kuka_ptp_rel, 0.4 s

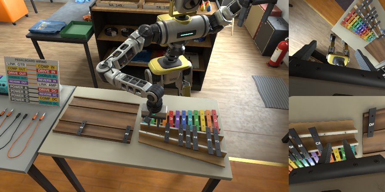R joints 61 60 -61 100 -104 95 64, 444 -318 118, 1 0 -100, -47 -88 0, 32. L joints 147 21 -106 68 -42 115 -130, 385 122 537, 0 0 -100, 0 -100 0, 110. Torso joints 442. Base. Camera 944 -541 852, -67 24 -70, 34 94 0

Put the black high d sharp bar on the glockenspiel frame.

R: PTP_REL {A1 -6.54, A2 14.93, A3 1.56, A4 1.01, A5 4.27, A6 -7.87, A7 -11.34}
L: PTP_REL {A1 -0.03, A2 -0.03, A3 -0.01, A4 -0.06, A5 -0.02, A6 0.01, A7 -0.03}
